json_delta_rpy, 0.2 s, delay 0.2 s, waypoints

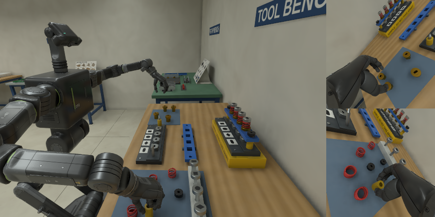R 493 -449 884, 0 0 -100, 78 62 0, 20, tips 15 30 124, 23 64 125, 6 65 125, -10 40 59, -21 39 54. L 456 417 1023, 0 0 -100, -96 29 0, 45, tips 15 -17 125, 24 -77 126, 6 -77 125, -10 -40 66, -21 -39 59. Base. Camera 591 -853 1359, -9 93 -35, 100 8 -4

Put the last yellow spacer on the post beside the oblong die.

{"right": {"position": {"x": -0.7, "y": 0.1, "z": 32.7}, "grip": 0.05, "thumb": {"thumb_x": 0.0, "thumb_y": 10.1, "thumb_z": -2.6}, "index": {"index_x": 0.1, "index_y": -4.0, "index_z": -0.9}, "middle": {"middle_x": -0.2, "middle_y": -6.1, "middle_z": -2.4}, "ring": {"ring_x": 0.0, "ring_y": 1.0, "ring_z": -1.6}, "little": {"little_x": 0.0, "little_y": 1.0, "little_z": -2.3}}, "left": {"position": {"x": -0.6, "y": 0.2, "z": -0.1}, "rotation": {"roll": 0.1, "pitch": -0.1, "yaw": -0.6}, "grip": 0.48, "thumb": {"thumb_x": 0.1, "thumb_y": 0.2, "thumb_z": 0.0}, "index": {"index_x": 0.1, "index_y": -0.2, "index_z": 0.0}, "middle": {"middle_x": 0.0, "middle_y": -0.2, "middle_z": 0.0}, "ring": {"ring_x": 0.0, "ring_y": 0.0, "ring_z": 0.1}, "little": {"little_x": 0.0, "little_y": -0.4, "little_z": -0.3}}, "base": {"forward": 0.0, "left": 0.5, "turn_left": 0.0}}
